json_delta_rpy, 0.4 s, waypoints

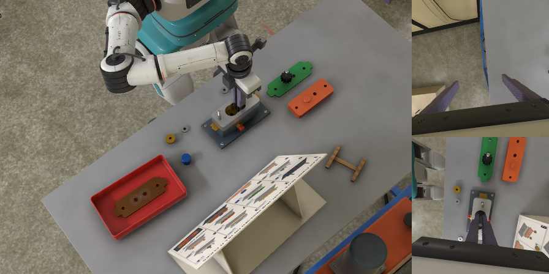R 437 -161 1026, 0 0 -100, 100 -5 0, 9. L 493 453 1059, 0 0 -100, 0 -100 0, 128. Base. Camera 1082 -727 2562, -36 24 -90, 65 76 -6

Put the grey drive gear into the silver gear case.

{"right": {"position": {"x": 0.1, "y": 0.1, "z": -7.1}, "rotation": {"roll": -0.1, "pitch": 0.0, "yaw": 0.0}, "grip": 0.00}, "left": {"position": {"x": -0.1, "y": 0.0, "z": 0.1}}}
